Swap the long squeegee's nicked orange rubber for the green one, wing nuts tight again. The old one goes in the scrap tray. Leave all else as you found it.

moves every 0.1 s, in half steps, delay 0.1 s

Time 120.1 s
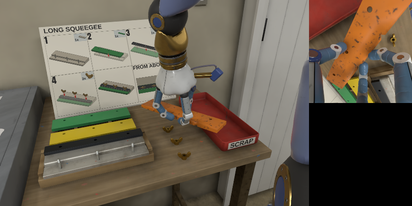C527 R519572379516597517431523432038t500463646i514516641m485516642e544460316

R590498567503560498500
R579508558503552498500
R562522546503540498500
R536530528503524498500t500526490i489486493m512486492
R512532513
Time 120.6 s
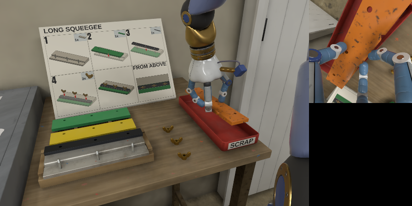C527 R538574393523597510409525467037t500463647i514516641m486516641e547466325

R500520503
R499508498
R499500498500500500500
hold
hold
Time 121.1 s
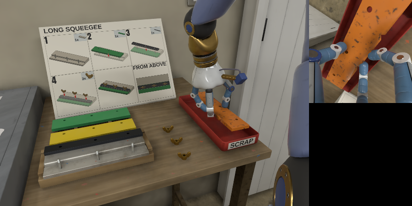C527 R540579394524597510408525471037t500463646i514516641m486516641e547468328

R499510498
R500524497
R500534497
R502536499i489487493m512487492
R500528500t500519494i496491498m505491497
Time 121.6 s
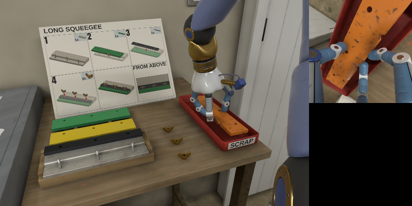C527 R540583394524597510408525471037t500463646i514516641m486516641e547470330

R500518500t500505498i510500503m490499503
Rt500495500i521506505m479505505
Rt500494500i523506504m477506504
Rt500493500i522508503m479507503
Rt500497500i519506502m483506501
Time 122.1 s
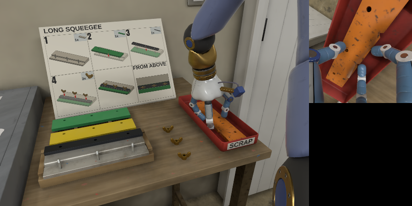C527 R540587394524597510408525471059t500459646i529518645m468519646e547472332

Ri516506502m488504501
Ri514505502
R499504498i511506502m495503500
R500496497m498503500
R500484497i508507502m500503500
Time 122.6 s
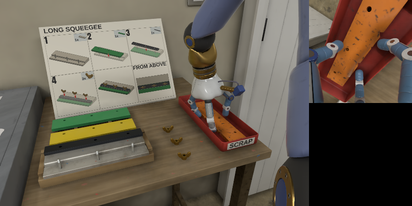C527 R540586394523597510408525471075t500457646i539520646m456522647e547471332

R497462500502502499500i505505501m502502500
R486444501500508500500t500495500i504505500m501501500
R455450504499524506500i497500499m502500500
R422466509499544508500i495498499
R390482513498560511500e461522532
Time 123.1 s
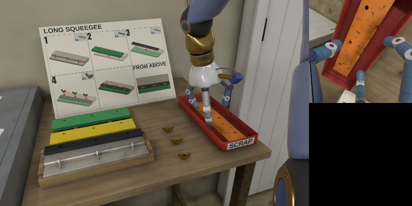C527 R536577394523597508405524478085t500454646i548527647m457525647e545468328

R371492512497568512500
R367500513500572513500i498499500
R369502516502572513500
R370500517505572514500
R368498517506572515500
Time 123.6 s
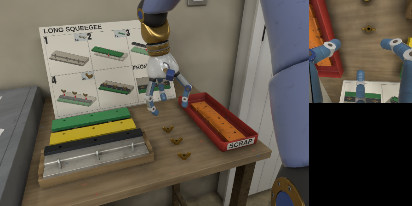C527 R501575398513599496410513542081t500452646i542524647m458525647e528477338

R365500514508572514500
R370502510511570512500
R373504511512568509500
R374508512512564509500
R392512513510546507500
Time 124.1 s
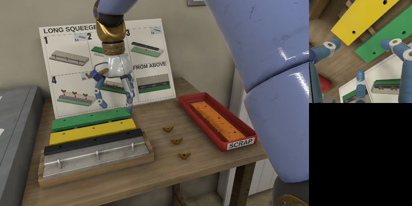C527 R466575401501600499453501588081t500452646i542524647m458525647e509486340

R413512510506528505500
R438514507
R459514506
R482508503
hold
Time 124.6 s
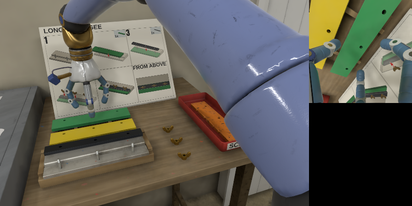C527 R448578403499600502470497595081t500452646i542524647m458525647e499494341

hold
R501500502
R500502500
R502512499
R504524499
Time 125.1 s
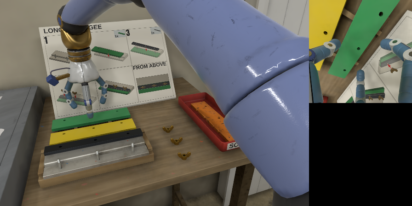C527 R448579403499600503469497595081t500452646i542524647m458525647e499494341

R504532499
R504532499
R502524499
R502514499
R502508499
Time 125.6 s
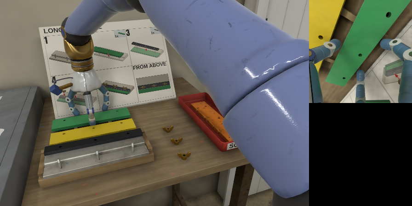C527 R449586403499600503469497595081t500452646i542524647m458525647e499496342

hold
hold
Rt500506500i495497500m505497500
Rt500511500i490494500m509494500
Rt500512500m510494500
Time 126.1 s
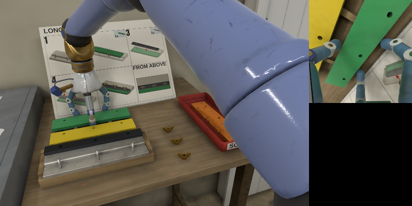C527 R449586403499600504469496595079t500454646i542524646m458525646e499496342

Rt500498500i490494500m510493500
Rt500496500i502500500m510493500
R499502498500500500500m510493500
Rt500506499i495496499m503497499
Rt500516497i483490495m511492496
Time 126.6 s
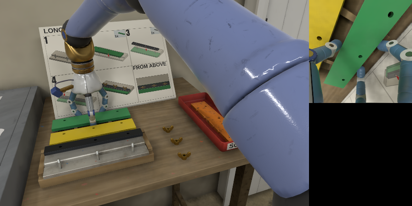C527 R449587403499600503469497595067t500454647i537521647m469519647e499496342

Rt500525494i472484490m520487491
Rt500526493i475484490m524484489
Rt500528492i481483491m523482489
R500496500t500529491i489483494m513482492
R500490500t500526493i491482495m510482494
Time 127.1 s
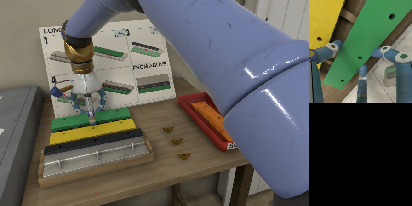C527 R449587403499600503469497595050t500457646i521519643m479518643e499496342

R500480497i491481495m509482494
R502466493i491480494m508481494
R504456485e516470491
R508450474t500528492i492480493m507481494
R513452458
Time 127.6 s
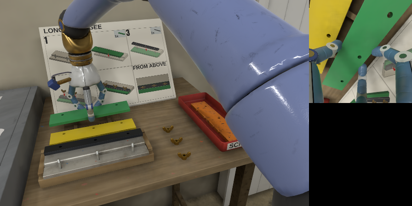C527 R449579401499600504469496595051t500456647i522518645m479517644e500492341

R522464439i493480494m506481495
R525476426
R525484424i495480494m504481495
R523490428
R524498429i496479494m503480494
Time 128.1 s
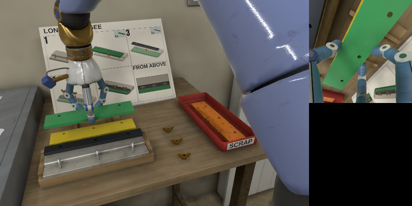C527 R455572384499600504469496595051t500455647i523517645m479516644e507476331

R523500430
R522498429i497479495m502480495
R519498436
R516498451
R510500470
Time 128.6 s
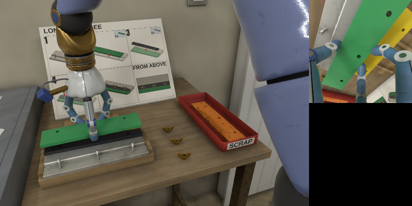C527 R460572366499600504469496595051t500454647i523516645m479515644e511465320

R505500486
hold
R500498500
hold
hold
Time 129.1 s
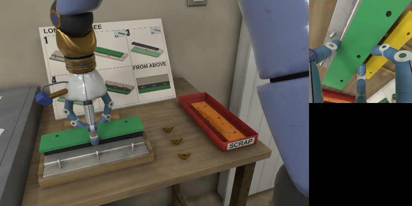C527 R461572364499600503469496595051t500454647i523516645m479515644e512463318

R504498489497500500500
R509498476
R514500462496500501500
R517502452493500500500
R517504452491498502500
R515506456493498500500
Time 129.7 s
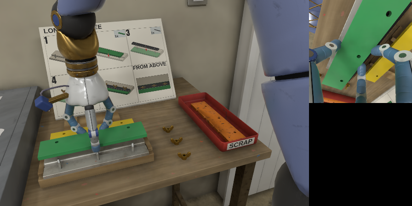C527 R464573357499600500469499595051t500454647i523516645m479515644e514461315

R510508470
R505508484497500500500
Rt500530491i498481495m502482496
R502502499
hold
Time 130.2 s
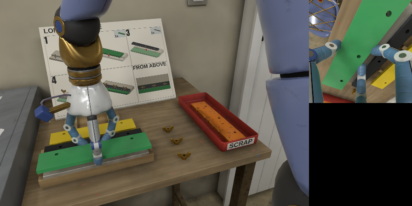C527 R466574350498600497469502595051t500454647i523516645m479515644e515460313

hold
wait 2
R500502500
R500506500
R500510500
R501510502
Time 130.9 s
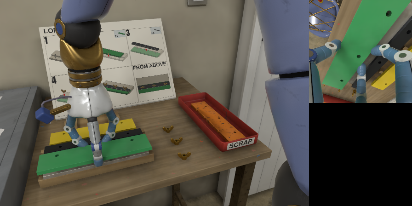C527 R466576350498600497468503595051t500454647i523516645m479515644e515460313

R501510502
R503510500
R502508499
R500504500
hold
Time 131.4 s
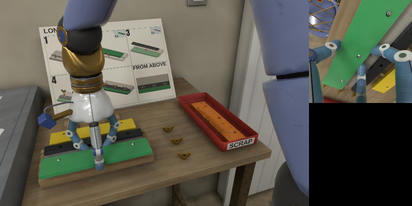C527 R466578350498600497468503595051t500454647i523516645m479515644e514461315

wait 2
Rt500521495i498489497m503490497
Rt500505500i500497500m500497500
R500500500500500497500t500499500i501500500m499500500
Rt500499500i501500500m498500500
R500498500500500500500t500499500i502501500m497501500
R500498500t500499500i503501500m497501500
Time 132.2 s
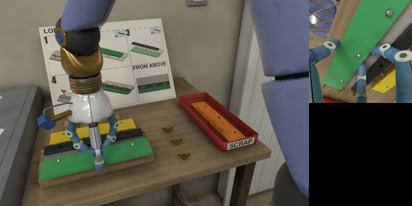C527 R466579350500600497469503595054t500451647i524517645m478516644e514461315

Rt500494500i511505501m489505501
Rt500492499i518508501m482508501
Rt500495499i515507501m484507501
Rt500501500m486505502
Rt500504500i504501500m489504501
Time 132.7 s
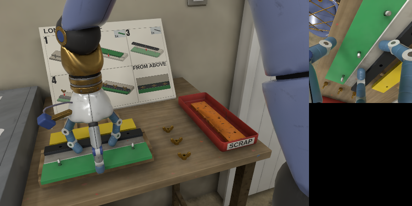C527 R466578350499600497468503595082t500445646i541524646m462523645e514461315

Rt500505500m491503501
Rt500505500m492503501
R500498500m494502501
R502492499503502500500
R501486494511502502500
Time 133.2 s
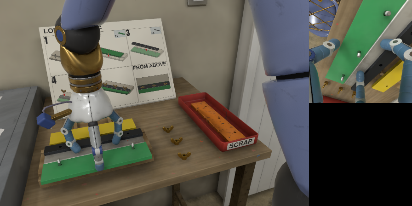C527 R466577350499600498469502595085t500451647i542524646m453526647e514460314

R503482488514502502500m503499500
R504484479510500500500m505498500
R508490477
R506498481
R503506488
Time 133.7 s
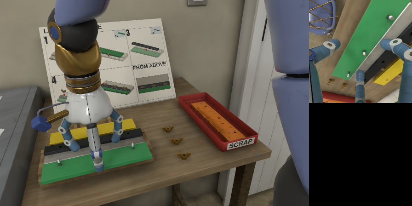C527 R467575345499600505469495595082t500451647i542524646m457524647e515457306

R501512494
R502516499
R501514502
R501512502
R500506500
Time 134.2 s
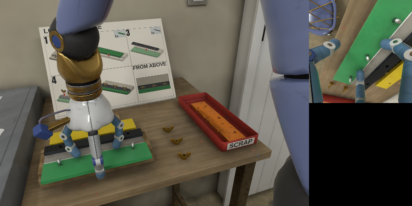C527 R468578345499600505469495595082t500451647i542524646m457524647e514458308

R500500500
R500490500
R500480500
R500468500
R500466500
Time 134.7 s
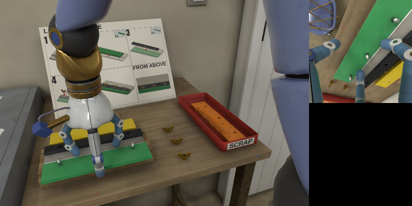C527 R468575345499600505469495595082t500451647i542524646m457524647e515456306

R502478499
hold
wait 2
Rt500497501i503502501m498501500
Rt500488503i511506503m490506502
Rt500477502i520512502m480512501
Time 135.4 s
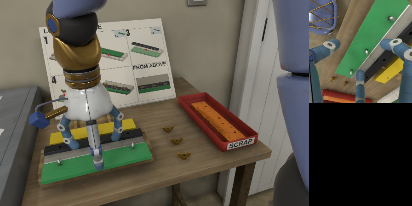C527 R468572345499600505469495595084t500450647i543525647m457525647e516456304

Rt500473500i524514500m475515500
Rt500481498i519511498m480512498
Rt500488498
Rt500495498
Rt500497499
